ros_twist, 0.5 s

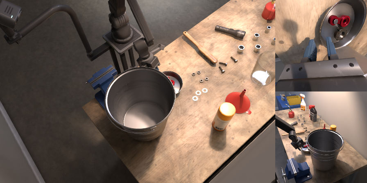R 363 -63 68, 34 9 -94, 90 24 35, 28. Camera 897 -462 1067, -44 24 -87, 62 78 -10

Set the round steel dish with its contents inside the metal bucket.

twist: {linear: {x: 0.010, y: 0.006, z: -0.037}, angular: {x: 0.00, y: 0.00, z: 0.00}}
gripper: {position: 0.028}
